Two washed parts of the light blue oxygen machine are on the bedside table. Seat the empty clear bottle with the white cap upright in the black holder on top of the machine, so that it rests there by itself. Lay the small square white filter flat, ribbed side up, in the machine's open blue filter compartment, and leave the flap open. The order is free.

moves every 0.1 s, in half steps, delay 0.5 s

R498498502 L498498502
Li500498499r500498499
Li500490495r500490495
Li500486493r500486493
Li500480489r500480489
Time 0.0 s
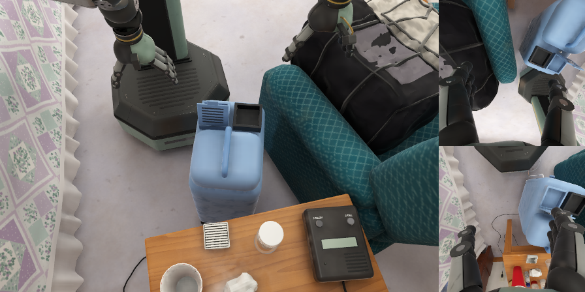C564 R449667381500600500598500522126t500425645i523574647m500574647r477574647e379581377 L556653389500600500402500478126t500576645i523426647m500426647r477426647e516623464

Li500485491r500485491
Li500487491r500487491
Li500491493r500491493
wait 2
R498496498 L493498492500508498500t500499500m500501500
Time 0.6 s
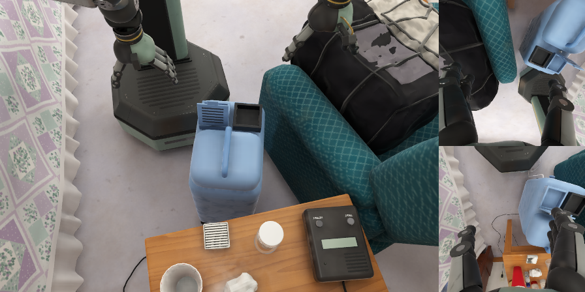C564 R449667381500600500598500522126t500425645i523574647m500574647r477574647e379581376 L556653389500600500402500478126t500576645i523406636m500426647r477406636e516623464

R496490494498502498500e495486492 L484498481500520496500
R493482492498504498500e493476489 L473498468501536492500t500499501m500502501
R491478491e493474489 L464498453501550488500t500494502i500501501m500510503r500501501
R489478489498504498500e491470487 L455498441501562486500t500498500i500500499m500502500r500500499
R489476487498506498500e489464483 L449498434501570486500t500496501m500507502
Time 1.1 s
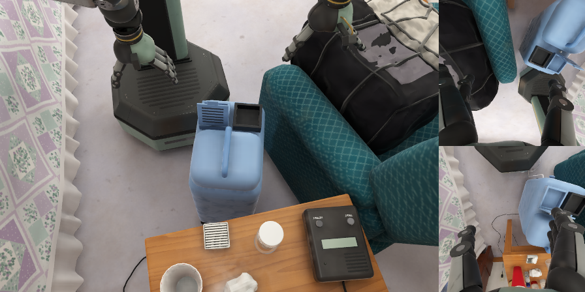C564 R449667381500600500598500522126t500425645i523574647m500574647r477574647e379581376 L556653389500600500402500479126t500576645i523398630m500426647r477398630e516623464

R487472485498506498500e489458483 L448498432503572486500t500488503i500502502m500520503r500502502
R489468485498506498500e489454483 L448498432501572486500t500500499i500497498m500499499r500497498
R487468483498506498500e489452483 L448500432501572486500t500499498m500496497
R487468483498506498500e487452485 L448500432501574486500t500500499i500497497m500498499r500497497
R487464483498506498500e487450487 L450498430501574484500t500488502i500501501m500520502r500501501
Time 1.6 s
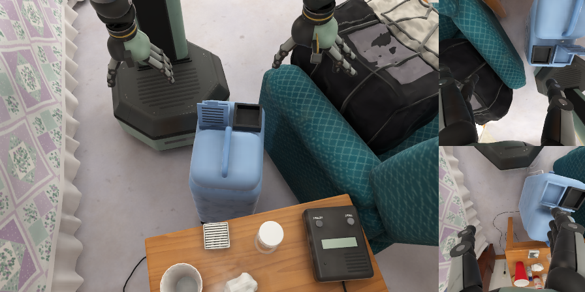C564 R447662377501600498598499518126t500425645i523574647m500574647r477574647e376573373 L546653374511599499405511530122t500572646i523400632m500432648r477400632e516621458

R486462481498506498500e485448489 L448500430501574486500t500499499i500498498m500499499r500498498
R484464481498506498500e485448491 L448500430501572486500t500499499m500496499
R483464483498506498500e483448493 L448498430501572486500t500495499i500498499m500501499r500498499
R483462483498506498500e484450495 L450498432501572486500t500501499i500497497m500496498r500497497
R485462483498506498500e484446495 L450498432501570486500t500497500m500501500
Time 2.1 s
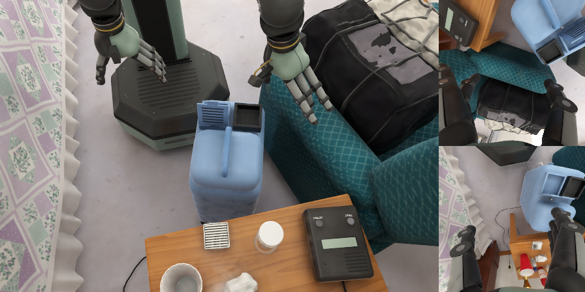C564 R444654373503600496599498513126t500425645i523574647m500574647r477574647e373563369 L534653357521597491444520580112t500568646i523400632m500438648r477400632e515620450

R483464483498508498500e484456499 L450500432501570486500t500489500i500502501m500514500r500502501
R483464483496508498500e478468502 L450498430501574486500t500499499i500499499m500498499r500499499e498468448
R485466483496506498500 L450496430501572488500m500496499e498466446
R485468485498504498500 L448500430501574486500t500504499m500495498
R487466485498506498500e482474503 L448494426501574486500m500498499
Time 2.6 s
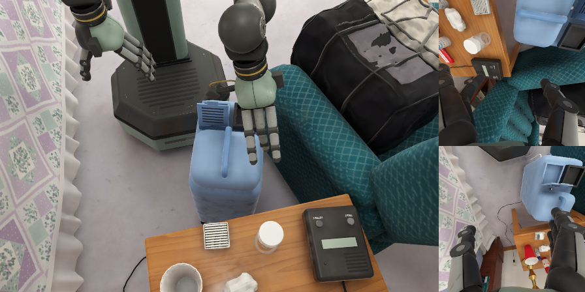C564 R440644368505600493600496507126t500425645i523574647m500574647r477574647e369548367 L520653336524594477512521597102t500562646i523399631m500442648r477399631e514614439

R485470487498506498500e488464505 L448498428501572486500t500490501i500502502m500514501r500502502
R487472489498504500500e490466503 L452498432501568488500t500496500i500499500m500501500r500499500e489430431
R487474491498504500500e490476503 L457500437501564488500t500497500m500502500
R491478493498504498500 L468494448501552490500t500492500i500503502m500510500r500503502
R492484495 L477500466502536494500t500502499i500500499m500499499r500500499
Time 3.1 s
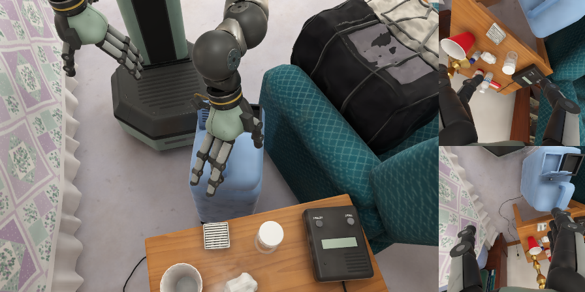C564 R435634362506599490600494500126t500425645i523574647m500574647r477574647e362538368 L504654314516592463579511561100t500560645i523398629m500443647r477398629e514602421

R496488496498502500500 L486498481500520498500t500499500i500498498m500503500r500498498
R498494500 Lt500503499i500498498m500494499r500498498
Li500498498r500498498
Li500497498r500497498
Lt500501500i500497498m500498500r500497498
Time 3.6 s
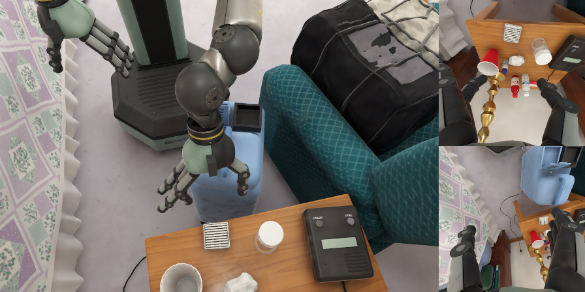C564 R432628359507599488600493497126t500425645i523574647m500574647r477574647e359531369 L493654297505591460599500512082t500553646i523402633m500452648r477402633e509584405

Li500496497r500496497
L500496504i500497497r500497497
R500498504 L500494506
hold
hold
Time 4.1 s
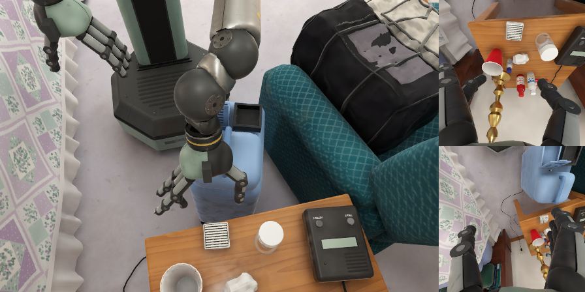C564 R431628359507599487600493496126t500425645i523574647m500574647r477574647e358531369 L493654296503591460600500509091t500555645i523401632m500447647r477401632e508583404

hold
R500500502e500504500 L500500504e498504498
R500508502e500512500 L500508504e498512498
R500518502e502524500 L500520504e498518496
R500528502e502532500 L500528504e498524496
R500538502e502540500 L500536504e496532496
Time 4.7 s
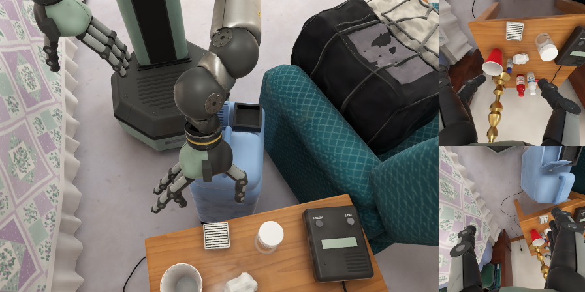C564 R431628359507599488600493496126t500425645i523574647m500574647r477574647e358531369 L493653297503591459600500509092t500556645i523398629m500446647r477398629e508583405

R502546502e502546498 L500544502e494536496
R500552502e504552498 L500552502e494538496
R500548502e502550500 L500548504e496538496
R500542502e500546500 L500540504e498538496
R500542502e502544500 L500540504e496538496
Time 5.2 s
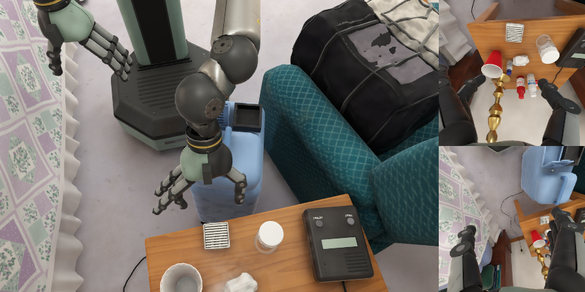C564 R431632359507599488600493496126t500425645i523574647m500574647r477574647e358535369 L493658297503591459600500509092t500556645i523398629m500446647r477398629e509588405

R500542504e502546500 L500542504e496538496
R502540502e502544500 L500540502e496536496
R500542502e502546500 L500540502e496538496
R500542502e500546500 L500540504e496538496
R500538502e500542500 L500538504e498536496
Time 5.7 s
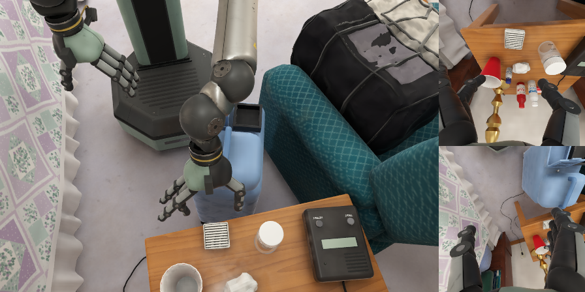C564 R431646359507599488600493496126t500425645i523574647m500574647r477574647e359551369 L493673297504591459600500509092t500556645i523398629m500446647r477398629e508603405

R500538502e502542500 L500538504e498536496
R500538502e502542500 L500538502e498538496
R500542502e502544500 L500540502e496538496
R500542502e502546500 L500540502e496540496
R500544502e502548500 L500542504e496540498
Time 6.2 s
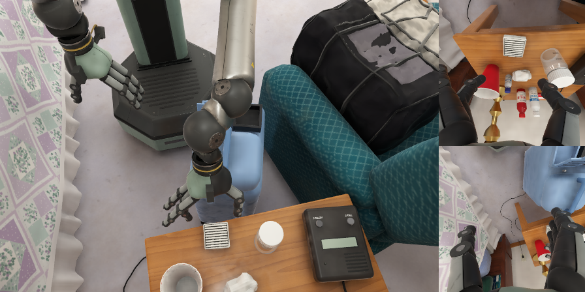C564 R431659359507599488600493496126t500425645i523574647m500574647r477574647e359563369 L493685297503591460600500509092t500556645i523398629m500446647r477398629e508614405

R500540502e502544500 L500540504e498536498
R500540502e502542500 L500538504e498536496
R500538502e502542500 L500538502e498538496
R502534502e500540500 L500534502e498540498
R502522502e500532500 L500522502e500532498
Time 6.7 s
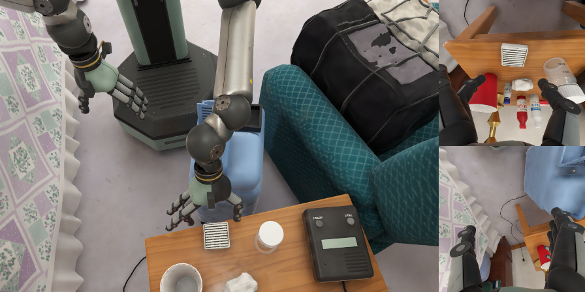C564 R431670359507599488600493496126t500425645i523574647m500574647r477574647e359575369 L493696297503591459600500509092t500556645i523398629m500446647r477398629e508627405

R500512502 L500512504e500516498
hold
R500500502
hold
hold
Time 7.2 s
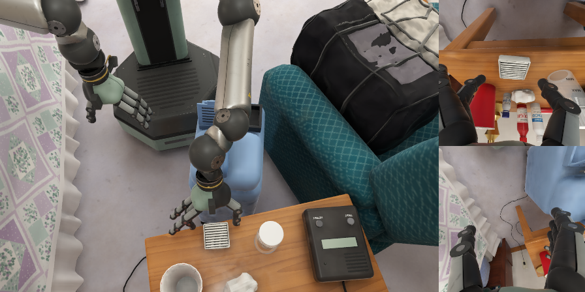C564 R432681359507599488600493496126t500425645i523574647m500574647r477574647e359585369 L493707297503591459600500509092t500556645i523398629m500446647r477398629e509638405

hold
L502508502t500499500
L502518502t500494500i500501501m500508500r500501501
L502528502498502500500t500498500i500499500m500501500r500499500
L502530502t500496500m500503500
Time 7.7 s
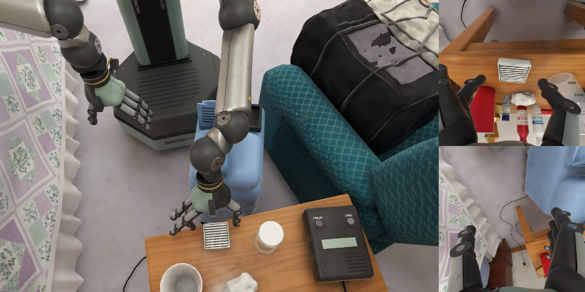C564 R431682359507599487600493496126t500425645i523574647m500574647r477574647e358586369 L493708297503591460600500509092t500556645i523398629m500446647r477398629e509639405

L502528504t500494500i500501501m500510500r500501501
L500518504500500498500t500501500i500501500m500501500r500501500
L500508504t500501500m500501500
Lt500501500i500497497m500496500r500497497
Lm500497500
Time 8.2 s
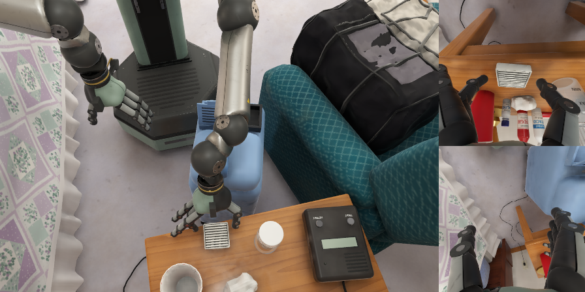C564 R431682359507599488600493496126t500425645i523574647m500574647r477574647e358586369 L493713297503591459600500508086t500553645i523397629m500449647r477397629e508638404

Lt500499500i500496496r500496496
Lt500497500i500497497m500501500r500497497
Lt500494500m500504500
hold
Lm500504500
Lm500505500
hold
Lt500498500m500505500
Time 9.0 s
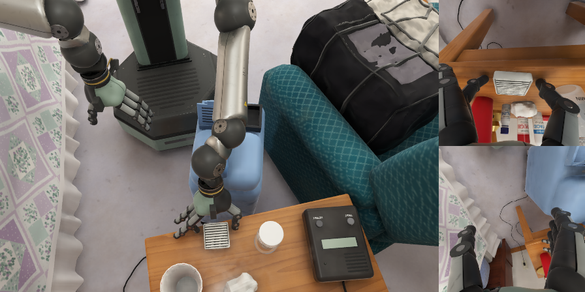C564 R431682359507599488600493496126t500425645i523574647m500574647r477574647e358586369 L493717297504591459600499508081t500551645i523401632m500452647r477401632e506638404

Lt500497500m500505500
Lm500505500
Lt500496500m500505500
Lt500495500m500505500
Lm500505500
Lt500498500i500497497m500505499r500497497
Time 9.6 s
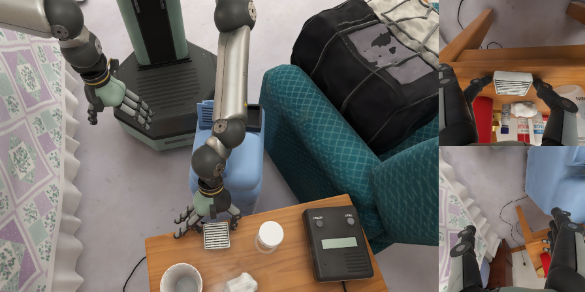C564 R431682359507599488600493496126t500425645i523574647m500574647r477574647e358586369 L493717297504591459600499508070t500546645i523401632m500458647r477401632e506638404

Lt500493499i500499499m500513498r500499499
Lt500488499i500503502m500520496r500503502
Lt500487498i500505504m500521496r500505504
L500496504t500485498i500505504m500521496r500505504
L500486504i500503502r500504502
L500472504i500502502r500502502
L500452506i500502501r500502501
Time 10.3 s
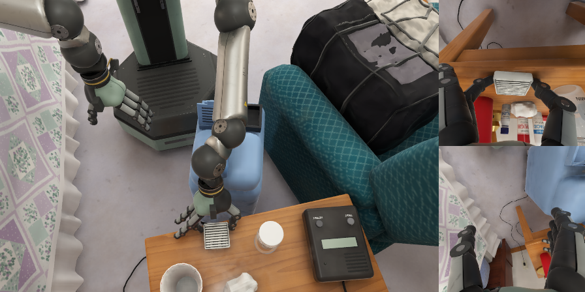C564 R431682359507599488600493496126t500425645i523574647m500574647r477574647e358586369 L493717297504591459600499508061t500542645i523402633m500463646r477402633e506638404

L501438510i500502501r500506503
L499426516
L500420524r500506503
L500426526r500506503
L500438528
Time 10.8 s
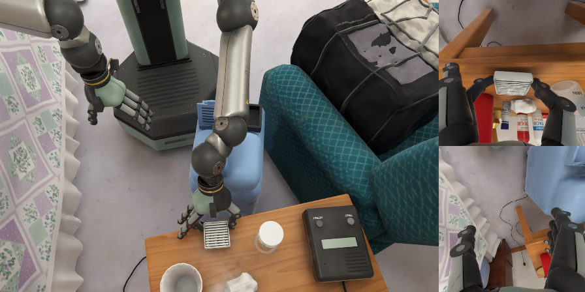C564 R431682359507599488600493496126t500425645i523574647m500574647r477574647e358586369 L493711297504591459600499508060t500542645i523410639m500464646r477410639e509639405

L500456522r500505502
L499470516
L501484508
hold
hold
